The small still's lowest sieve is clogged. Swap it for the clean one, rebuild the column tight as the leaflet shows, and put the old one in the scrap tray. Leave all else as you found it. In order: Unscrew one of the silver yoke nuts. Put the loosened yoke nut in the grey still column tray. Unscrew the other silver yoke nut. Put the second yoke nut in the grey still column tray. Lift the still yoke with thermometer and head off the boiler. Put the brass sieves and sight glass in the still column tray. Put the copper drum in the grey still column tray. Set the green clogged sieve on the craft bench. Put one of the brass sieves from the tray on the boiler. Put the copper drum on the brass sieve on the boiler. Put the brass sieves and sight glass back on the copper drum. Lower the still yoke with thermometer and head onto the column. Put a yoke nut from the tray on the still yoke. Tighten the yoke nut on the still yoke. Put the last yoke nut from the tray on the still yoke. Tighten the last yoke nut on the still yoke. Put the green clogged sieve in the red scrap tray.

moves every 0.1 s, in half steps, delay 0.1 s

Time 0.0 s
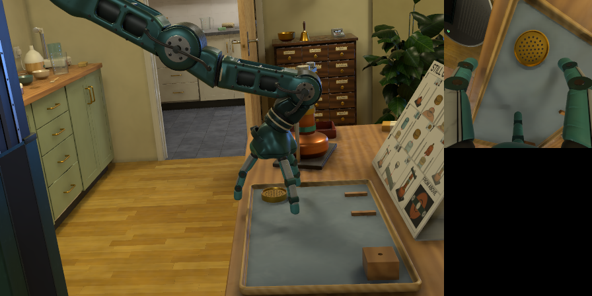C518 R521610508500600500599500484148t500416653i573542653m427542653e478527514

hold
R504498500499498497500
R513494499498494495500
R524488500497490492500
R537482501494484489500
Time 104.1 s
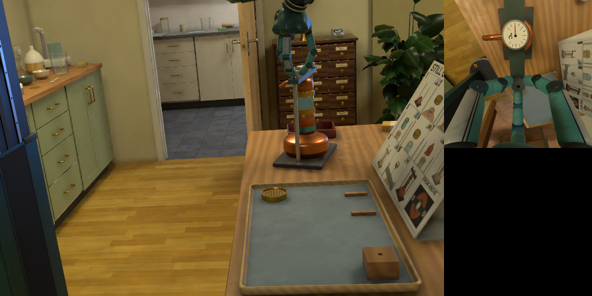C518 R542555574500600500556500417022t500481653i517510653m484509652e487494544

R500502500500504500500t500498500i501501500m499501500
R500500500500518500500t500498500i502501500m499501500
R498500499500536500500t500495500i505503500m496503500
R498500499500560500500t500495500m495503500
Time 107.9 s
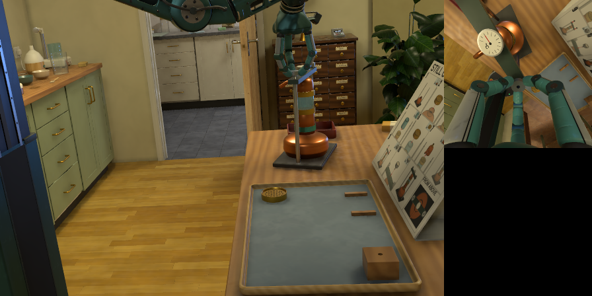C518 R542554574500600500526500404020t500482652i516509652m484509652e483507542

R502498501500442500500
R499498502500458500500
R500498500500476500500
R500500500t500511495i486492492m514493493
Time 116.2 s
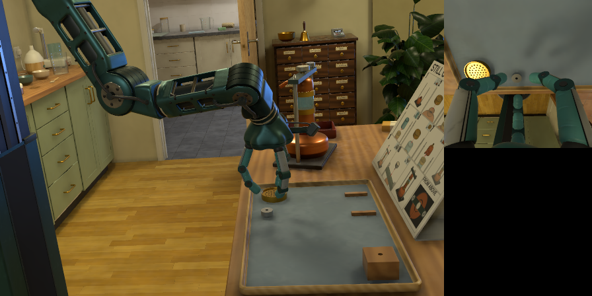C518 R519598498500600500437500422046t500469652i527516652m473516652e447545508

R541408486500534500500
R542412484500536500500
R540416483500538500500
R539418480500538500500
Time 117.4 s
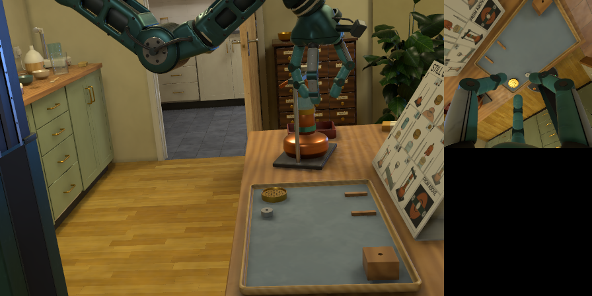C518 R543549488500600501401500486046t500469652i527516652m473516652e472523503

R510484498
hold
R500500500500500500500
hold
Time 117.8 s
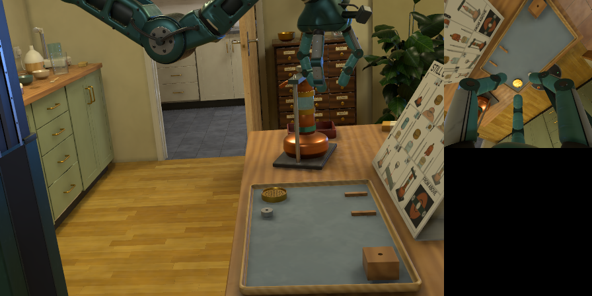C518 R545546487500600500400500492046t500469652i527516652m473516652e473521503

hold
B500500506
B500500518
B500500532
R500500504 B500500544
B500500554
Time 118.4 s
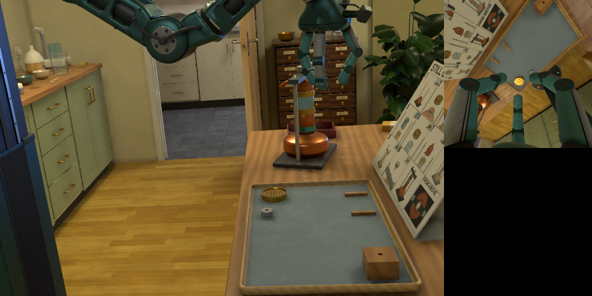C518 R547546496500600500401500486046t500469652i527516652m473516652e475521510

R500500504 B500500564
B500500572
R499498502 B500500577
R499498502 B500500580
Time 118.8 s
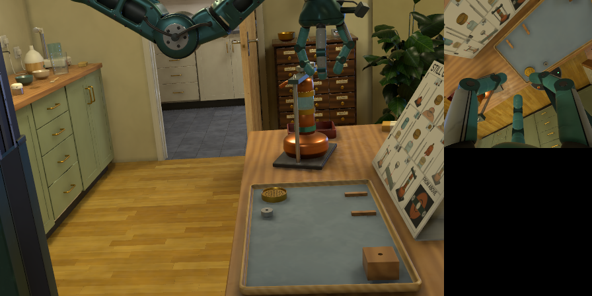C518 R550546528500600500406500467046t500469652i527516652m473516652e477521528

B500500580
R499500502 B500500579
B500500575
B500500570
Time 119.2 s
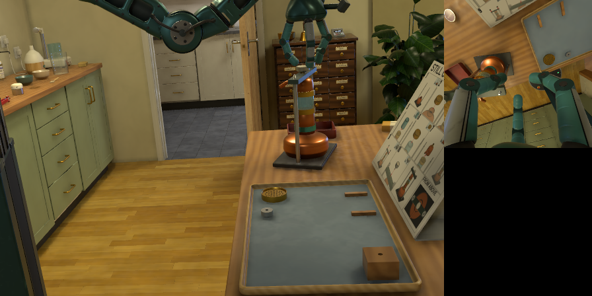C518 R545546570500600500417500444046t500469652i527516652m473516652e474521548

B500500562
R501500498 B500500553
R502500496 B500500541
B500500528
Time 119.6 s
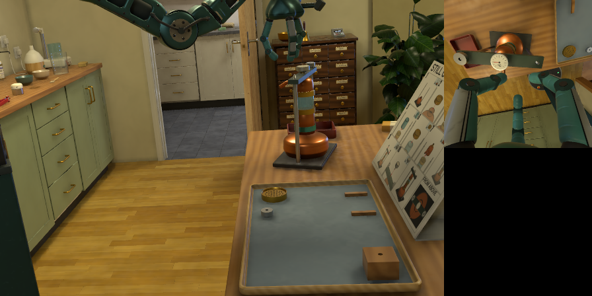C518 R537546592500600500426500433046t500469652i527516652m473516652e470521562

B500500515
R502500495 B504500505
B516500500
B532500499
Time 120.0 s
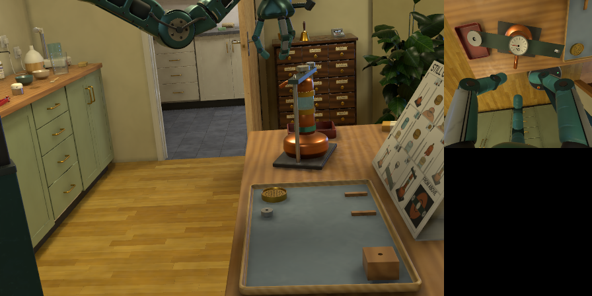C518 R535545598501600500429501430046t500469652i527516652m473516652e471521565

B546500499
B552500500
R511508509 B549500500
B539500500
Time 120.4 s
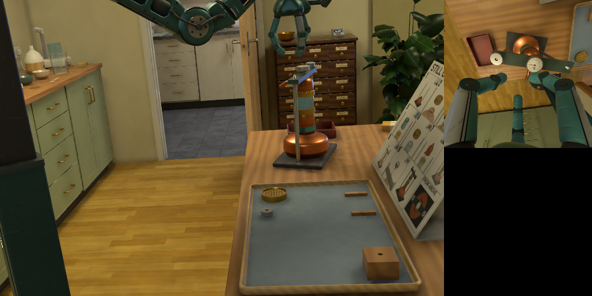C518 R552546607500600500429500430046t500469652i527516652m473516652e488521575

B523500500
hold
hold
hold
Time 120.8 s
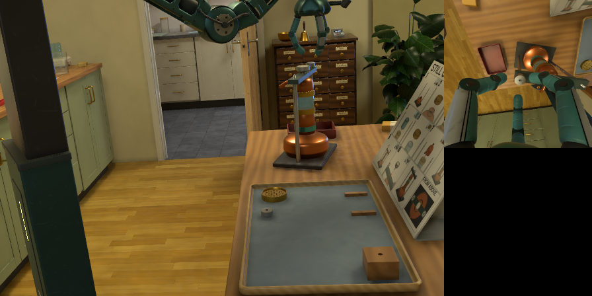C518 R559546612500600500429500430046t500469652i527516652m473516652e493521578

hold
hold
hold
hold
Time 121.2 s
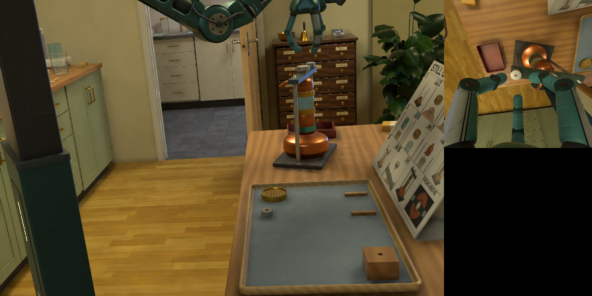C518 R559546611500600500429500430046t500469652i527516652m473516652e493521577

hold
hold
hold
R501506503500502500500t500502500i498499500m502499500
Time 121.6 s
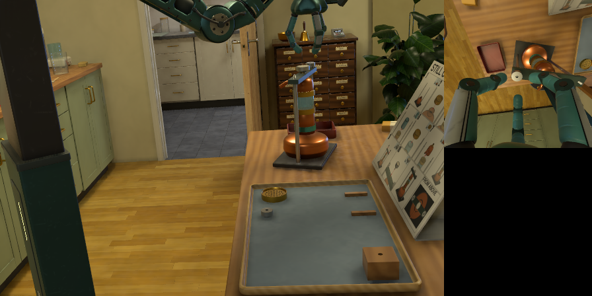C518 R558545611500600500429500430046t500469652i527516652m473516652e493521578

R501512503t500501500
R498516505500506500500t500505499i493496498m507496498
R494516504500508500500t500503500i497499500m502499500
R490520502500508500500t500504499i495497498m505497498
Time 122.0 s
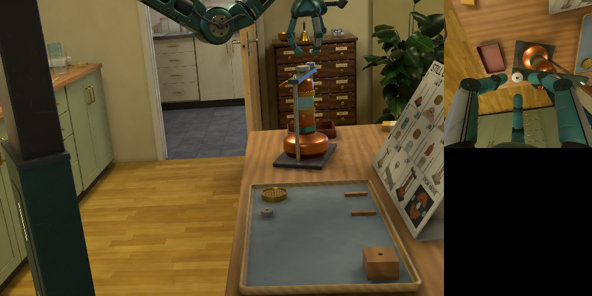C518 R558548612500600500427500432038t500472652i524514652m477513651e492523578

R493526501500508500500t500500501i501501501m499501501
R497526503500510500500t500502499i497498499m503498499
R501524503500508500500t500507498i491495497m508495497
R502518501500506500500t500499501i501501501m498501501
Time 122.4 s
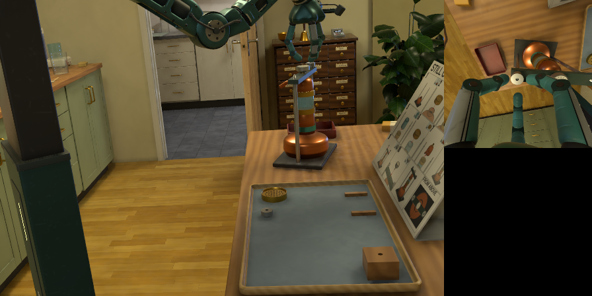C518 R557553612500600500423500437034t500474652i521512651m479512651e489526578

R501512498m496502502
R498506499500502500500i507504503
hold
R500500500i501501500
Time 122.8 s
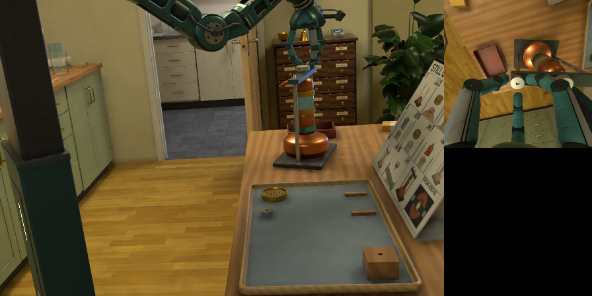C518 R557555612500600500421500439038t500473653i524514653m477513652e489526578

hold
hold
R504500502t500506500i496497500m504498500
R505502502
R505502502t500506500m504498500
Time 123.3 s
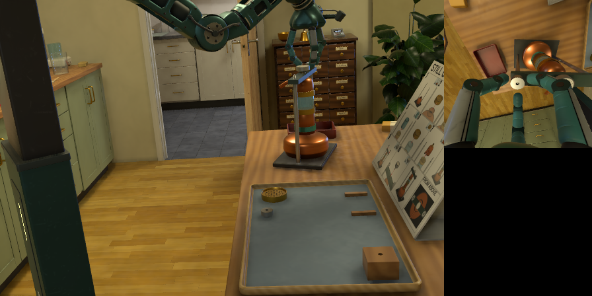C518 R557555612500600500421500439034t500475653i522513652m478513652e489526578

Rt500506500i496497500m504498500
Rt500506500i495497500m504498500
R500500500500498500500t500506500i500500499m504498500
R499500502500484500500t500501499i500500499m504497500
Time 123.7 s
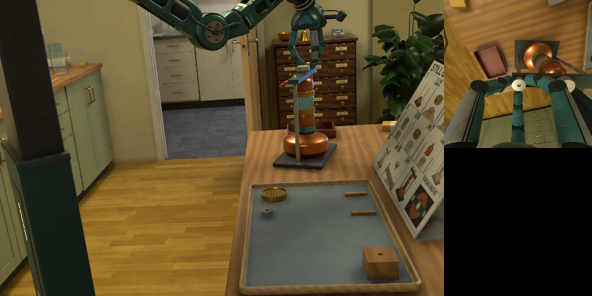C518 R558555613500600500421500439024t500481653i519511653m483510653e489526578

R499500502500468500500m504497500
R498500499500448500500t500504498i498499499m501499499
R499498497500432500500t500514494i486492493m512493493
R501500498500424500500t500523489i474485484m523487484
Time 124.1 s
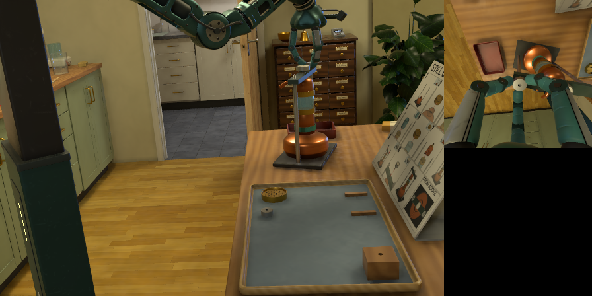C518 R558555613500600500447500415021t500483653i520511652m486508652e492524576

R501500498500422500500t500529483i467481477m530483477
R501498498502422501500t500527484
R501498498502422501500
R502498501500424500500
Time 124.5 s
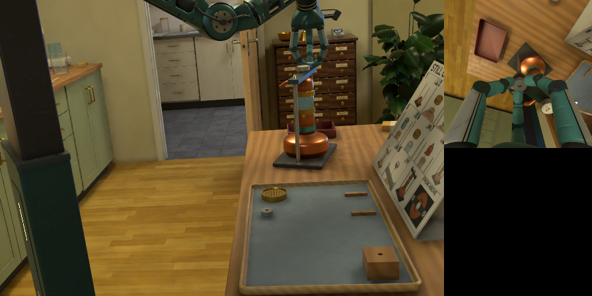C518 R558556613500600500493500400019t500485652i518511651m486508651e498516575

R502498501500422500500i469482478
R504498502500422500500
R504498502500426500500
R505498504500438500500
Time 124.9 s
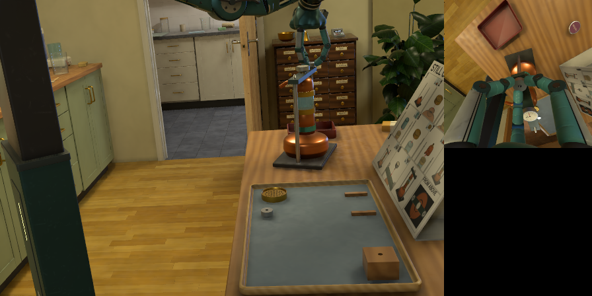C518 R557556612500600500547500411018t500485652i518510651m486508651e504502577

R505498504500454500500
R502498505501474498500
hold
hold
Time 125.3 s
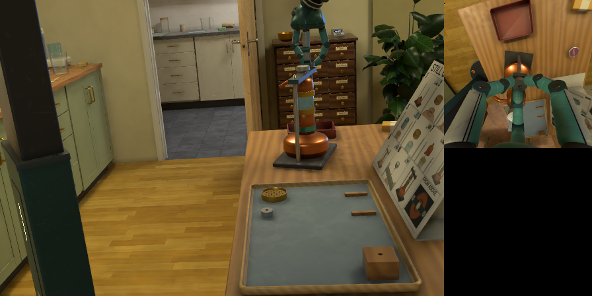C518 R557556612500600501570501428018t500485652i518510651m486508651e508490578

hold
Rt500514493i483490491m517491490
Rt500499500i499500500m501500500
Ri501500500m499500500
R502498505t500498500i501501500m499500500
Ri501501499m500500499
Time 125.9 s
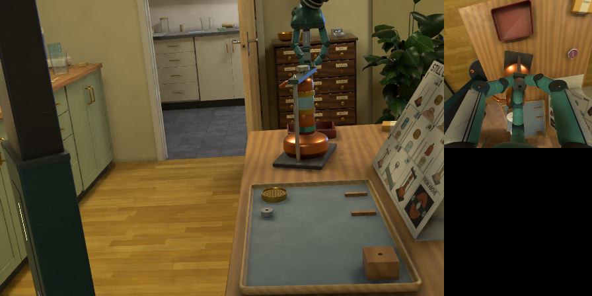C518 R558555612500600501570501428024t500483652i519511652m482510653e508490578

Rt500498500i502501500m500500499
Rt500492500i505503500m496502499
Rt500492500m495503499
Ri502501501
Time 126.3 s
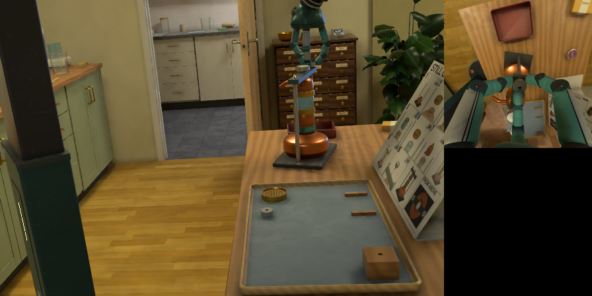C518 R558555613500600501569500428033t500476652i523513652m479512652e508491579

Rm498501500
R500500500499508502500m500500501
R500500500500522500500
R501500498500534500500
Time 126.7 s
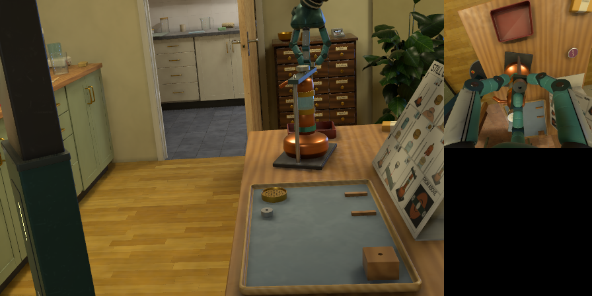C518 R558555613500600501564500423036t500474652i523513653m477513652e507494578

R499502497500554500500
R501500498500576500500
R498502499500588500500
R498500499500592500500
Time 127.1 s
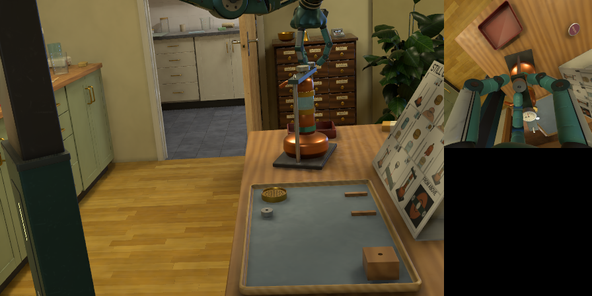C518 R558555613500600500513500401036t500474652i523513653m477513653e500512575

R497500501500592500500
R498502499500592500500
R498502499500592500500
R499500502500592500500
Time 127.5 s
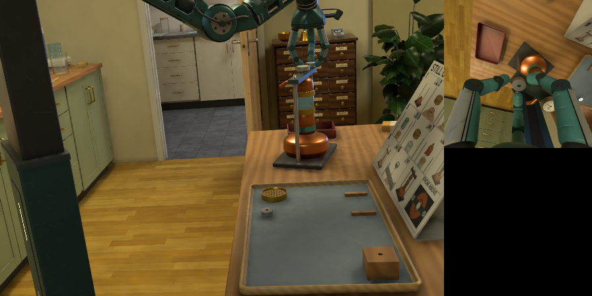C518 R558555612500600500456500410036t500474652i523513653m477513653e493523575

R499500502500578500500
R499500502500560500500
R500500500500534500500
R500500500
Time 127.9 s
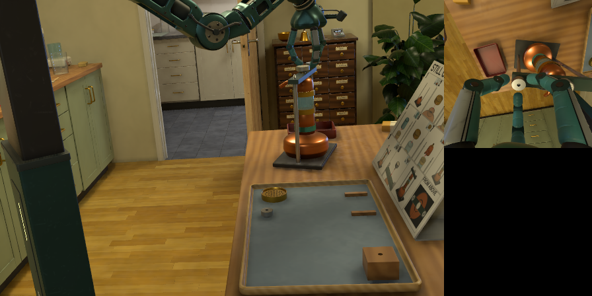C518 R558555613500600501422501438036t500474652i523513653m477513653e489526578

R498500499498502499500
hold
R500500500
Rt500502500i498499500m502499500
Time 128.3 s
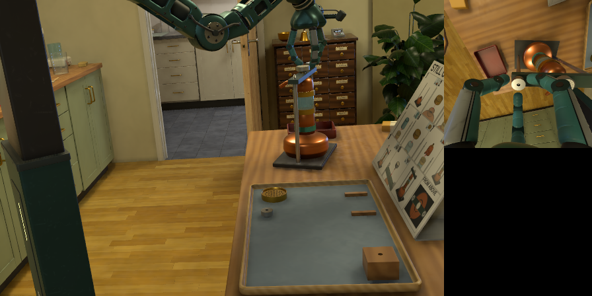C518 R558555612500600500421500439036t500474652i523513653m477513653e489526578

Rt500505500i495497500m505497500
R500500500
Rt500505500i495497500m505497500
Rt500505500i495497500m505497500
Rt500505500i499500500m505497500
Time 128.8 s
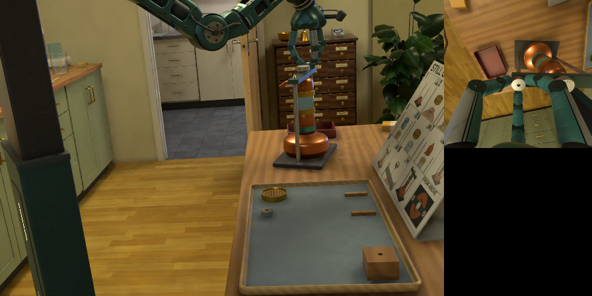C518 R558555612500600500421500439025t500480652i519511653m482510653e489526578

Rt500499500i500500499m505497500
R499500502500488500500t500503499i495497498m503498499
R499500502500472500500t500508496i488493495m508495495
R500500500500450500500t500511495i484491493m511494493
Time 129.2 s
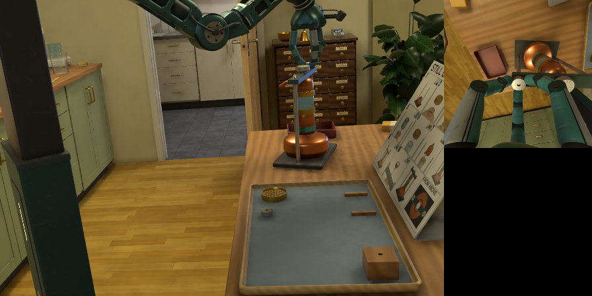C518 R558555613501600500425500434022t500480653i519511653m486508653e490526577

R500500500500434500500
R500500500502424501500t500510496
R501500503502422501500
R501498503500422500500t500511495i484490492m512493493
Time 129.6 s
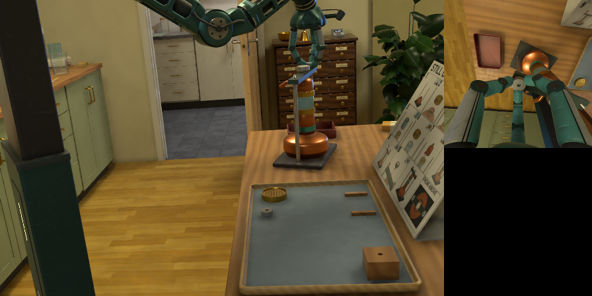C518 R558555612500600500463500407020t500482652i518510653m486508652e494521575

R501498503500424500500t500512495i482489491m514492492
R501498503500422500500t500513494i481488490m516491491
R501498503502422501500
R502498505500422500500i482489490
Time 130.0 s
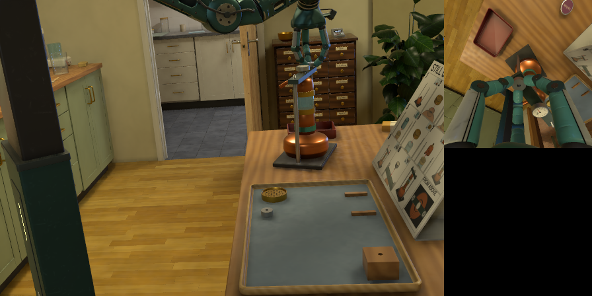C518 R558555612500600500525500403020t500482652i517510653m486508652e501511575

R502498505500424500500i482489490m516491491
R502498505500434500500
R502500505500450500500
R499498506500472500500
